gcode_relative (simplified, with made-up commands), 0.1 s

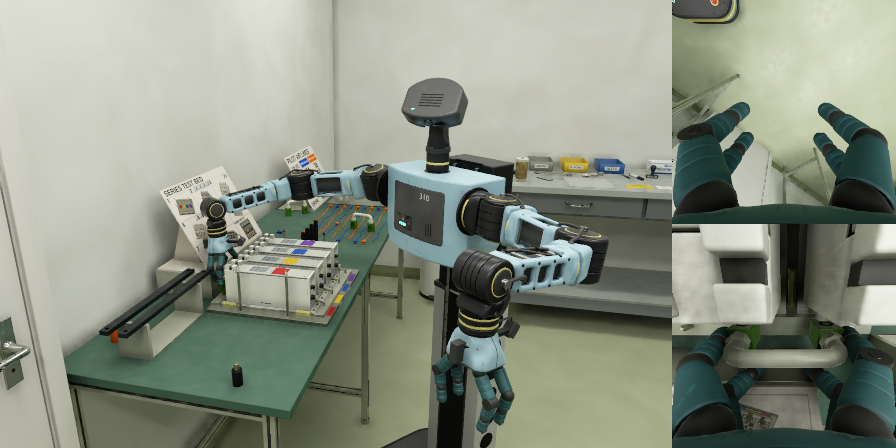R 489 -493 71, -7 6 -100, 74 68 -1, 107, tips 19 -60 131, 19 63 131, -19 25 130, -19 -26 130. L 470 535 202, 3 0 -100, 1 100 0, 69, tips 19 42 131, 19 -43 131, -19 -43 131, -19 42 131. Base. Camera 1026 1019 725, -51 -81 -30, -84 54 -1

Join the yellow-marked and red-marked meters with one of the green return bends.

T1 G91 G1 X0.0 Y0.0 Z0.0 A0.0 B0.0 C0.0 S92.6
T2 G91 G1 X0.0 Y0.0 Z0.0 A0.0 B0.0 C0.0 S69.5
